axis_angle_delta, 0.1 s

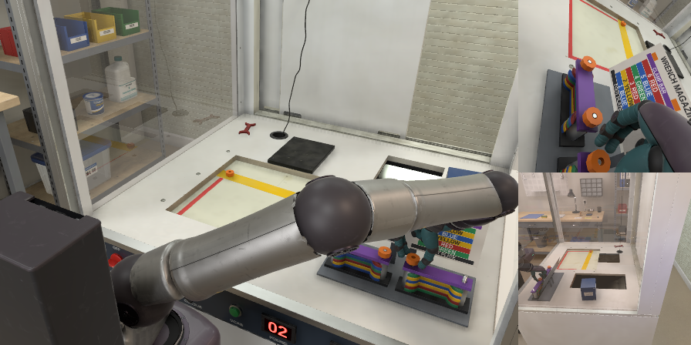R 456 -368 92, 0 0 -100, 50 87 0, 31, tips 15 23 124, 23 69 125, 6 70 125, -10 40 66, -21 39 60. Base. Camera -337 -417 693, 78 40 -49, 46 -89 1

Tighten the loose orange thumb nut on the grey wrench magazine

position: -0.1 0.0 0.0; rotation: 0.45 0.01 0.89 0.6; gripper: 3.2; thumb: 0.0 0.0 0.0; index: 0.0 0.0 0.0; middle: 0.0 0.0 0.0; ring: 0.0 0.0 0.0; little: 0.0 0.0 0.0
base: 0.0 0.0 0.0
